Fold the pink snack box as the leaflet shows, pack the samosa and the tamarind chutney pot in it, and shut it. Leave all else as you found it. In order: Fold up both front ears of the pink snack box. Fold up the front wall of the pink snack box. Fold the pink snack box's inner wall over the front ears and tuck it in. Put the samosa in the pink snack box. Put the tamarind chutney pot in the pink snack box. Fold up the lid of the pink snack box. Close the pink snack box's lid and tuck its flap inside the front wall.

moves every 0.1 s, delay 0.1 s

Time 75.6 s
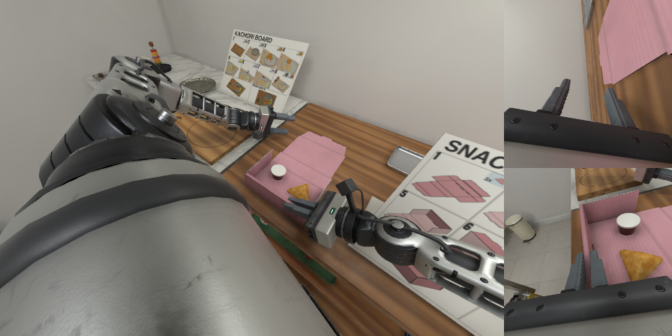C549 R524598306433546558565500576009e597539222 L538593385597519511479597514056e438538346 E556549

R499505497505500495500 L500500500
R497505496507500493500
R496505495509500491500
R496504494509500491500
R497504495508500492500
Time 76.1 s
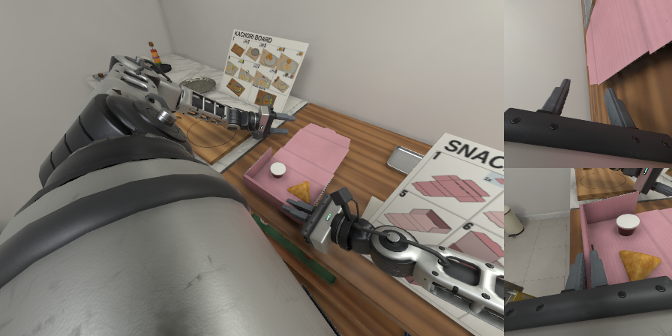C549 R522598304439545565564480574009e598539221 L538593384597519511479597513056e438538346 E556549

R498504496507500493500
R498503496505500494500
R499503498503500497500
hold
hold
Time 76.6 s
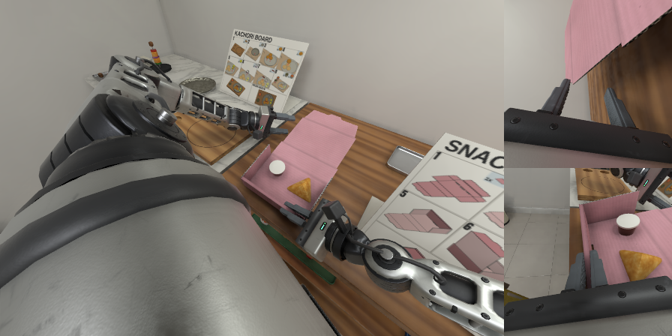C549 R521599303442544569562469572009e598539221 L538593385597519511479597513056e438538346 E556549

hold
L508500499
L517500497
L525500496
L527501495
L524501496e514509505
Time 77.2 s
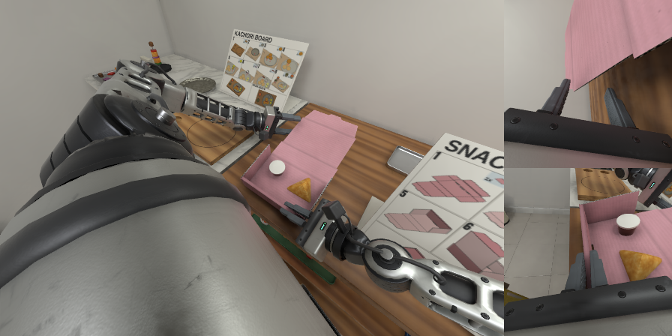C549 R521599303442544569562469572009e598539221 L546593383597519511479597513056e442543347 E556549

R501502500499501500500 L518499498500500499490
R501502500498501501500 L512493501504503495500
R502502501496500502500 L507487504509506490485
R502502502495500504500 L505481506513509486500
R503502502494500505500 L504476505515511482490
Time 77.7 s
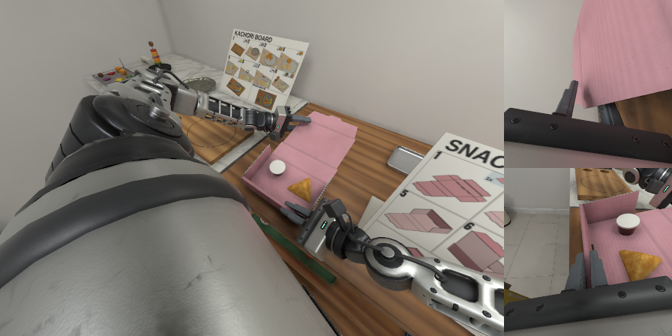C549 R522598303441545567563473573009e598539221 L553589383599508507490597523031e447547348 E556549

R503503502493500505500 L502473502517511481500
R503503503493500505500 L499472498518510481495
R503503503493500505500 L494471493519510481500
R503503503493500505500 L491471489520509481496
R503503503492500506500 L489471486520508481500
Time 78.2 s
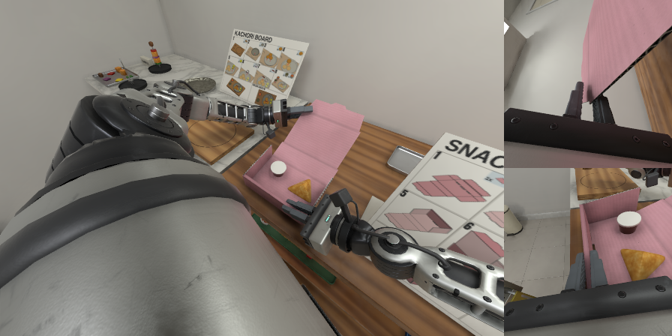C549 R523598305437546563565487575009e598539221 L552574382596475484529581551012e454552348 E556549

R503503503492500506500 L488472485519508481500
R503503502494500504500 L489476487516507484500
R502503502495500503500 L490481489513505487488
L489485487512503489500
L488489485512502490500
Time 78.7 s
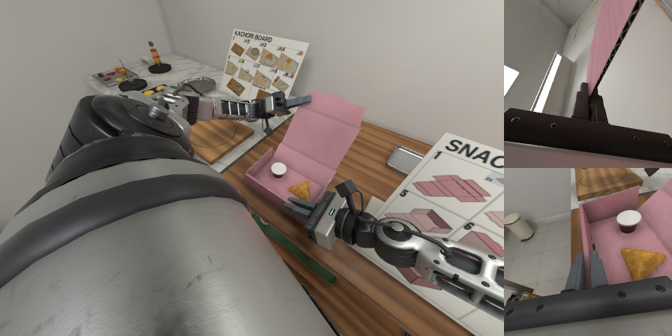C549 R524598306433546559566499576010e598539222 L546562375582457463556550566002e456554348 E556549

L486490484513501489500
L484492482515500488500
L480493476520500484500
L477494471525501480500e494495500
L475496469526501479500
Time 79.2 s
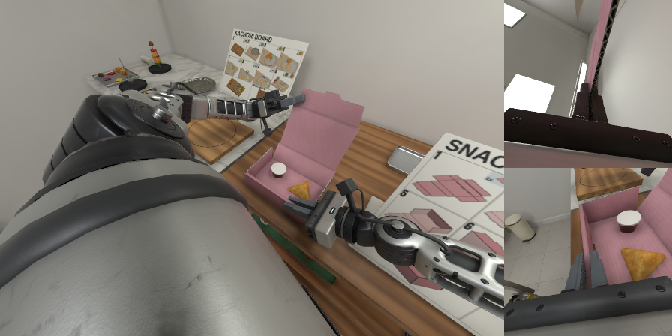C549 R524598306433546558566499576009e598539222 L537557364570450449564512576002e452552348 E556549

L474498469527501479500
L474501469527500478500
L475503470527500478500
R499502498499500500500 L476505472527500479500
L478508475527500479500
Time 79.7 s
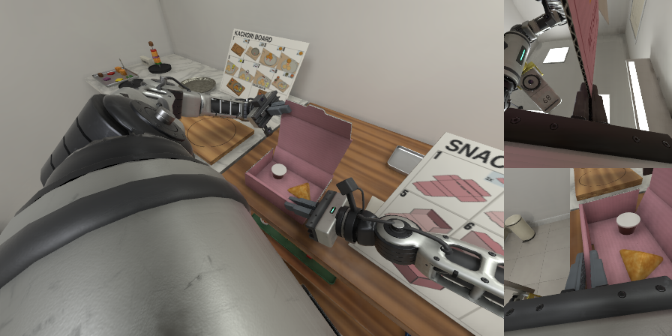C549 R524598306433546558566499575009e597539222 L523556348550455425557452567002e446548347 E556549

L481511478527500478500
L483513480528500478500
L484515481527500478500
L486516483527500479500
L487516485527499478500
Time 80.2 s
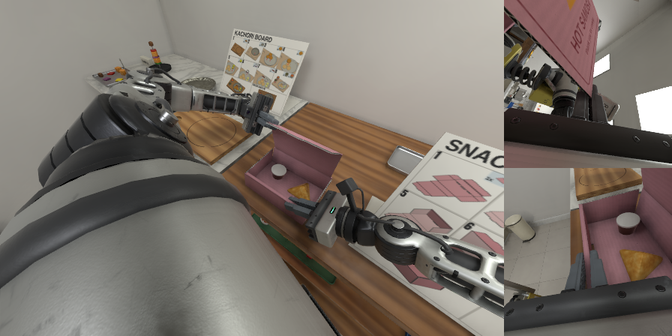C549 R524598306433547558566500575009e597539222 L513562336535478409527409532002e441543347 E556549

L489517487527499478500
L491517489527499478500
L492517491527499478500
L494516494527499478500
L496516496526499478500
